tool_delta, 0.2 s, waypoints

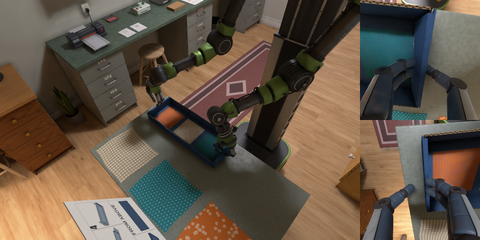R -195 883 885, 0 100 -1, 72 -1 -69, 22, tips 0 -20 146, 12 19 147, -12 19 147. L 153 920 552, -3 100 3, 73 4 -69, 13, tips 0 15 142, 12 -15 144, -12 -15 144. Base. Camera 950, -5 77 64, 100 7 0

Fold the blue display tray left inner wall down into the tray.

R501501513501501500508t500500500i500507503m500511503 L500501504505500500487t500478489i500518492m500518493 B500500500
